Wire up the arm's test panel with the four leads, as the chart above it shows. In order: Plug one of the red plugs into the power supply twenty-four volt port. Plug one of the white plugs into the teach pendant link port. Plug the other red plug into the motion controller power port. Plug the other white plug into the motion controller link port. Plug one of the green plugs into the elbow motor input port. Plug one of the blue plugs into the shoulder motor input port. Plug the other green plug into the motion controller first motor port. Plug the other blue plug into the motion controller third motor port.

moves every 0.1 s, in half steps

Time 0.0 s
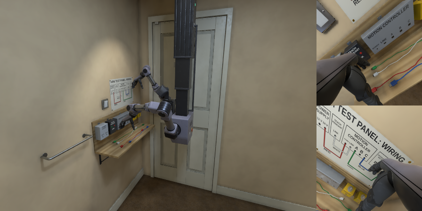C513 R444558697500600500407500535096t515488623i526605624m505606625r484606622l460602603e513575684 L432635600500600500594500465096t515512623i526395624m505394625r484394622l460398603e511575533

hold
Lm500502500
Lm500519499r501511501l500502501
Lm500544485r504542494l505524507
Lm500555462r505563467l511553495
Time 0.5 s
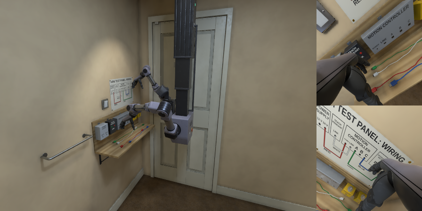C513 R444558697500600500406500535096t515488623i526605624m505606625r484606622l460602603e513575684 L432635600500600500594500465086t515512623i526395624m505427618r486422620l463412609e511575533

Li500501500m500542456r504551447l512561467
Lm500519468r501523457l507539453
Lr500504478l502511465
Li500499500m500501494r500501493l499498485
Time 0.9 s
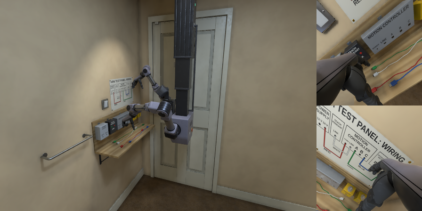C513 R444558697500600500406500535096t515488623i526605624m505606625r484606622l460602603e513575684 L432635600500600500594500465071t515512623i526396625m505457578r489460571l473463564e511575533

Li500501501m500500495r500500495l500499494
Lt500497501i499508501
L500496500t500493501i499512501
Lt500490501i499512500r500500499
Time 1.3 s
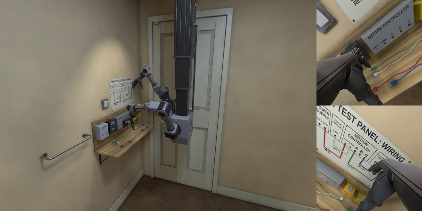C513 R444558697500600500406500535096t515488623i526605624m505606625r484606622l460602603e513575684 L432635600500600500594500465061t515507624i525405626m505457574r489460567l473462560e511575534

Lt500489501i499511500
Lt500489500i499510500
Lt500489500i499511500
Lt500489500i499511500
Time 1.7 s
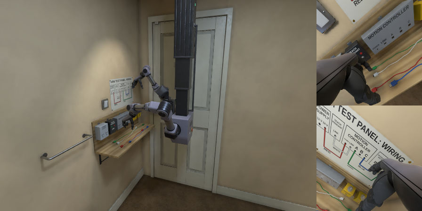C513 R444558697500600500406500535096t515488623i526605624m505606625r484606622l460602603e513575684 L432635600500600500594500465041t515494624i524419626m505457574r489460566l473462560e511575534

Lt500489500i499511500
Lt500490500i499511500
Lt500491500i500505500
Lt500492500i500505500
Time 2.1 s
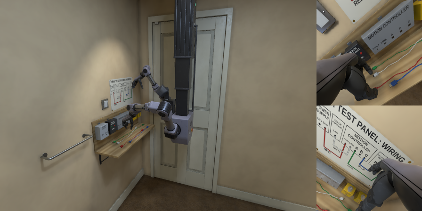C513 R444558697500600500406500535096t515488623i526605624m505606625r484606622l460602603e513575684 L432635600500600500594500465024t515482625i523430626m505457574r489460566l473462560e511575534

Lt500492500
Lt500493498i499512497r500500499l500500499
Lt500500499i500501500r500500501
Lt500499500r500500501 B498500498
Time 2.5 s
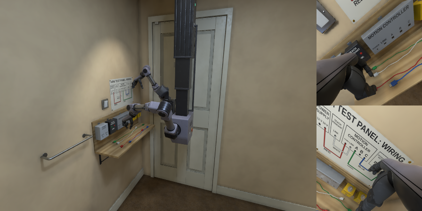C513 R444558697500600500406500535096t515488623i526605624m505606625r484606622l460602603e513575684 L432635600500600500594500465015t515476623i522436625m505457574r489460566l473462559e511575534

Lt501491499i500506499m500500499r500500499 B490501492
Lt500501501i500498501m500500501r500500499l500500501 B478503482
Lt499500500i500498500m500500501 B464505471
Lm500500501r500500501 B452507461
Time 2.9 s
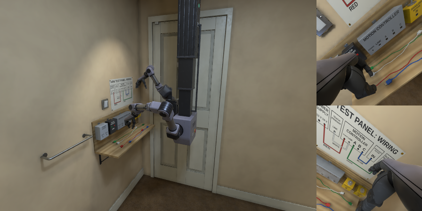C513 R457558699500600500409500541096t515488623i526605624m505606625r484606622l460602603e523575682 L439635603500600500591500459014t515475624i522434626m505457575r489460565l473462560e513575532

Lt500501500i500498500 B443508454
B438510450
B435510447
B435510447
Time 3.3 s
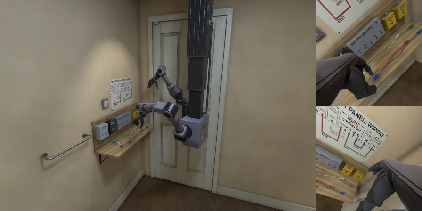C513 R490558700500600500416500554096t515488623i526605624m505606625r484606622l460602603e551575673 L458635606500600500584500446015t515475624i522433626m505457575r489460566l473462560e521575527

B439509450
B446508457
B455507464
B468505474
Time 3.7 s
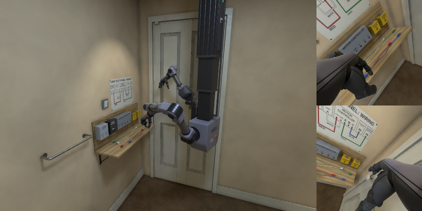C513 R517558696500600500423500563096t515488623i526605624m505606625r484606622l460602603e576575662 L475635607500600500577500437015t515475624i522433626m505457575r489460566l473462560e528575520

B482503484
hold
hold
hold
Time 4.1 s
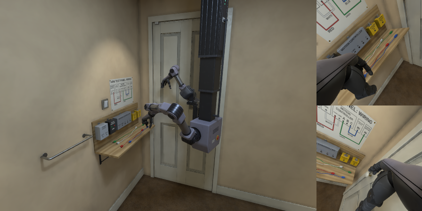C513 R520558696500600500424500565096t515488623i526605624m505606625r484606622l460602603e581575659 L476635608500600500576500435015t515475624i522433626m505457575r489460566l473462560e528575519

hold
hold
hold
hold
R500498500 L500498500
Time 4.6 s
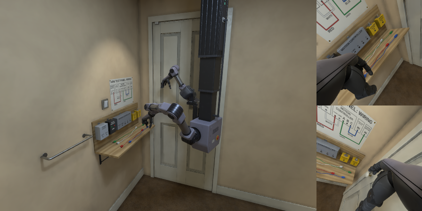C513 R520558696500600500424500565096t515488623i526605624m505606625r484606622l460602603e581575659 L476635608500600500576500435015t515475624i522433626m505457575r489460566l473462560e528575519

R500494500e500494500 L500494500e500494500
R500484500e498486501 L500484500e500484500
R500474500e497476503 L500474500e500474500
R500464500e500466500 L500466500e500464500
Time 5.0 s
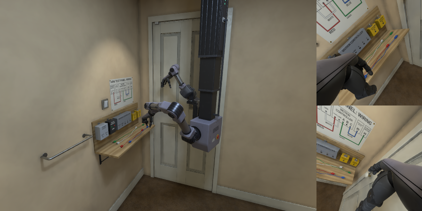C513 R520555696500600500424500565096t515488623i526605624m505606625r484606622l460602603e581572659 L476632608500600500576500435015t515475624i522433626m505457575r489460566l473462560e528572519

R500458500e506454495 L500458500e500458500
R498448501e511444491 L500450500e502454501
R498442501e510444493 L500442500e504450501
R500444500e505450497 L500446500e504452501
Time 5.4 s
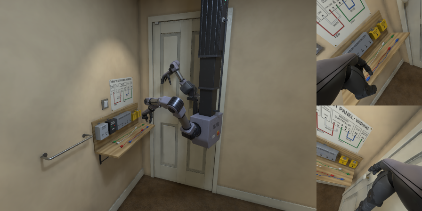C513 R520545696499600500424499565096t515488623i526605624m505606625r484606622l460602603e583561658 L477621608500600500576500435015t515475624i522433626m505457575r489460566l473462560e529562519

R498446501e502454501 L500452500e502454501
R498450501e500454500 L500454500e500454500
R498448501e500452500 L500452500e500454500
R498450501e500454500 L500452500e500454500
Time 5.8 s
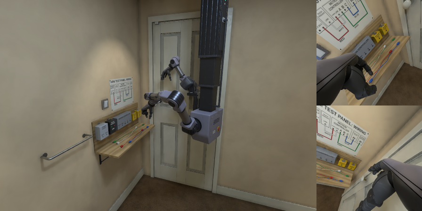C513 R520534696499600501424499565096t515488623i526605624m505606625r484606622l460602603e583551658 L476611608500600500576500435015t515475624i522433626m505457575r489460566l473462560e529552519

R498448501e500454500 L500452500e500454500
R498450501e500454500 L500454500e500454500
R498450499e501452498 L500454500e500454500
R498448499e501452498 L500452500e500452500
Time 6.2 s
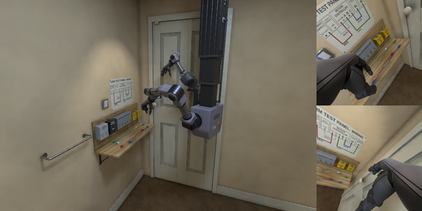C513 R520524696499600501424499565096t515488623i526605624m505606625r484606622l460602603e583541658 L476601608500600500576500435015t515475624i522433626m505457575r489460566l473462560e529542519

R498450501e500454500 L500452500e500454500
R498450501e500454500 L500454500e500454500
R498452501e500454500 L500454500e500454500
R498448501e500452500 L500452500e502452501
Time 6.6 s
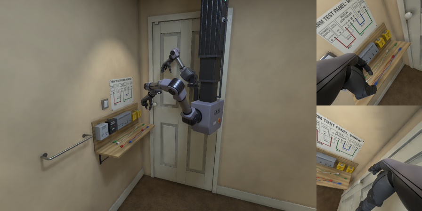C513 R520515696499600500424499565096t515488623i526605624m505606625r484606622l460602603e583531658 L476591608500600500576500435015t515475624i522433626m505457575r489460566l473462560e529532519

R498448501e500452500 L500450500e502452501
R498448501e502454501 L500452500e502454501
R498450499e500454500 L500454500e500454500
R498450499e500452500 L500454500e500452500
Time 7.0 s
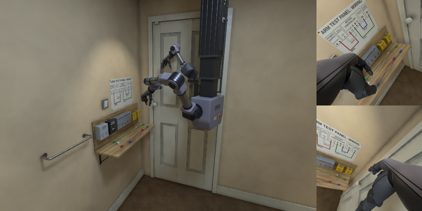C513 R520505696499600501424499565096t515488623i526605624m505606625r484606622l460602603e583521658 L477581607500600500576500435015t515475624i522433626m505457575r489460566l473462560e529522519

R498450501e500452500 L500454500e500452500
R498452501e500454500 L500454500e500454500
R498456501e498456501 L500458500e498454499
R498462499e487468509 L500466500e496458501
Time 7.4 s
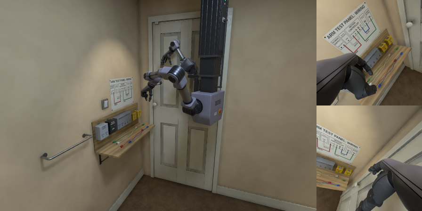C513 R520495696499600500424499565096t515488623i526605624m505606625r484606622l460602603e582511658 L477572608500600500576500435015t515475624i522433626m505457575r489460566l473462560e529513519

R500472500e487478509 L500474500e496468501
R500484500e494486505 L500484500e500482500
hold
hold
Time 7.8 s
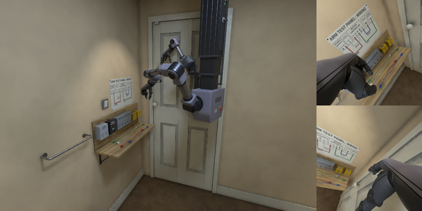C513 R520491696500600500424500565096t515488623i526605624m505606625r484606622l460602603e581508659 L477568608500600500576500435015t515475624i522433626m505457575r489460566l473462560e528508519

hold
hold
hold
L499500502502500499500
L499502504506498495500
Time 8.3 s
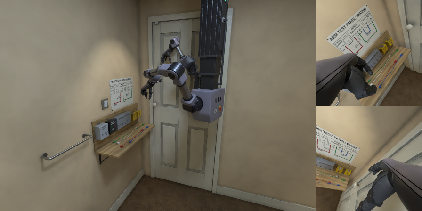C513 R520491696500600500424500565096t515488623i526605624m505606625r484606622l460602603e581508659 L477568608501600501576500435015t515475624i522433626m505457575r489460566l473462560e528508518

L500506508510494493500
L500510513515490490500
L499512518522488483500
L498514520527486479500
